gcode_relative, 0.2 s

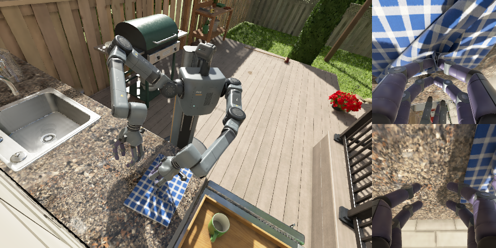R 474 -516 89, 27 -27 -93, 71 71 0, 53, tips 22 -36 176, 22 36 176, -22 36 176, -22 -36 176. L 579 -385 53, -19 -47 -86, 77 -61 16, 3, tips 22 13 175, 22 -9 174, -22 -8 175, -22 8 175. Camera 1010 -460 864, -66 28 -69, 26 96 14

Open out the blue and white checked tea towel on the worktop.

T1 G91 G1 X0.0 Y0.0 Z0.0 A0.0 B0.0 C0.0 S53.5
T2 G91 G1 X0.0 Y0.0 Z0.0 A0.0 B0.0 C0.0 S22.3
T2 M100 (thumb) -0.1 5.9 1.8
T2 M100 (index) 0.0 -10.1 2.1
T2 M100 (middle) 0.0 -6.9 2.1
T2 M100 (ring) 0.0 7.4 2.1
